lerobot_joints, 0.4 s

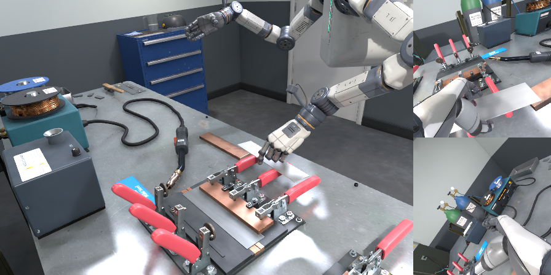R joints 31 32 -7 99 -96 58 -121, 527 -99 399, 3 99 -11, 98 -5 -20, 96, tips 15 -12 123, 21 106 124, 4 106 125, -13 107 122, -28 104 102. L joints -47 66 -14 125 -25 -48 131, 286 293 67, 29 -27 -92, -75 -66 -4, 40, tips 15 -9 124, 15 -84 126, 7 -43 71, -10 -40 63, -22 -40 56. Torso joints 683. Camera 326 1082 547, 16 -87 -46, -99 -14 -8
{"right_j1.pos": 30.6, "right_j2.pos": 32.5, "right_j3.pos": -7.3, "right_j4.pos": 99.1, "right_j5.pos": -96.2, "right_j6.pos": 58.3, "right_j7.pos": -121.3, "right_grip.pos": 100, "right_thumb_x.pos": 15.0, "right_thumb_y.pos": -11.9, "right_thumb_z.pos": 123.1, "right_index_x.pos": 21.1, "right_index_y.pos": 105.6, "right_index_z.pos": 124.2, "right_middle_x.pos": 4.0, "right_middle_y.pos": 106.2, "right_middle_z.pos": 125.3, "right_ring_x.pos": -12.5, "right_ring_y.pos": 106.7, "right_ring_z.pos": 121.6, "right_little_x.pos": -28.1, "right_little_y.pos": 104.4, "right_little_z.pos": 102.2, "left_j1.pos": -47.1, "left_j2.pos": 66.1, "left_j3.pos": -13.6, "left_j4.pos": 125.1, "left_j5.pos": -25.2, "left_j6.pos": -47.8, "left_j7.pos": 131.2, "left_grip.pos": 41, "left_thumb_x.pos": 15.0, "left_thumb_y.pos": -8.9, "left_thumb_z.pos": 124.5, "left_index_x.pos": 15.3, "left_index_y.pos": -84.4, "left_index_z.pos": 125.7, "left_middle_x.pos": 6.6, "left_middle_y.pos": -43.0, "left_middle_z.pos": 70.5, "left_ring_x.pos": -10.3, "left_ring_y.pos": -40.3, "left_ring_z.pos": 62.6, "left_little_x.pos": -21.9, "left_little_y.pos": -40.2, "left_little_z.pos": 55.8, "t1.pos": 683.1}

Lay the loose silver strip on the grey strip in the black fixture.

{"right_j1.pos": 30.6, "right_j2.pos": 32.5, "right_j3.pos": -7.3, "right_j4.pos": 99.1, "right_j5.pos": -96.2, "right_j6.pos": 58.3, "right_j7.pos": -121.2, "right_grip.pos": 100, "right_thumb_x.pos": 14.9, "right_thumb_y.pos": -11.9, "right_thumb_z.pos": 123.1, "right_index_x.pos": 21.1, "right_index_y.pos": 105.6, "right_index_z.pos": 124.2, "right_middle_x.pos": 3.9, "right_middle_y.pos": 106.2, "right_middle_z.pos": 125.3, "right_ring_x.pos": -12.6, "right_ring_y.pos": 106.7, "right_ring_z.pos": 121.6, "right_little_x.pos": -28.1, "right_little_y.pos": 104.3, "right_little_z.pos": 102.2, "left_j1.pos": -42.6, "left_j2.pos": 63.7, "left_j3.pos": -17.2, "left_j4.pos": 123.5, "left_j5.pos": -24.2, "left_j6.pos": -49.5, "left_j7.pos": 126.8, "left_grip.pos": 48, "left_thumb_x.pos": 14.9, "left_thumb_y.pos": -5.0, "left_thumb_z.pos": 124.4, "left_index_x.pos": 15.0, "left_index_y.pos": -88.8, "left_index_z.pos": 125.5, "left_middle_x.pos": 6.6, "left_middle_y.pos": -43.5, "left_middle_z.pos": 73.6, "left_ring_x.pos": -10.3, "left_ring_y.pos": -39.9, "left_ring_z.pos": 66.1, "left_little_x.pos": -21.5, "left_little_y.pos": -40.3, "left_little_z.pos": 57.4, "t1.pos": 683.1}
